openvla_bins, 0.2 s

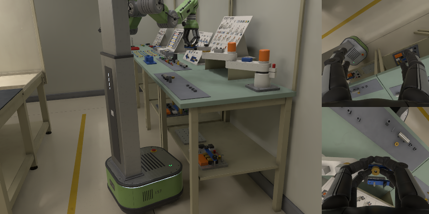R 192 -407 1828, 0 97 24, -77 -16 62, 0, tips 18 -9 143, 18 4 142, -18 17 146, -18 -17 146. L -382 -462 2171, 5 95 30, 27 -30 91, 126, tips 18 74 147, 18 -74 147, -18 -74 147, -18 74 147. Base. Camera 1196, -4 -95 -30

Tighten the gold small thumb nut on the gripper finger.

125 127 132 131 210 155 0 128 128 128 128 128 128 128 128 128 128 128 128 128 128 128 128 128 128 255 128 128 128 128 128 128 128 128 128 128 128 128 128 128 128
